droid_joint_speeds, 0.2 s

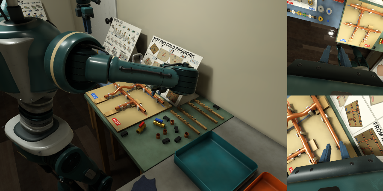R joints 73 60 -98 95 92 -44 -20, 496 -252 70, 24 39 -89, 77 -63 -7, 28. L joints 131 34 -117 99 -58 84 32, 444 151 363, 0 0 -100, -40 -92 0, 30. Torso joints 468. Base. Camera -301 -658 683, 70 43 -58, 53 -85 1

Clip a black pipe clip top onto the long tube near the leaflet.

[0.06, 0.17, -0.08, 0.24, -0.40, -0.11, 0.98, 0.72, 0.00, 0.00, 0.00, 0.01, 0.00, 0.00, 0.01, 0.72, 0.002, 0.000, 0.000, 0.00]
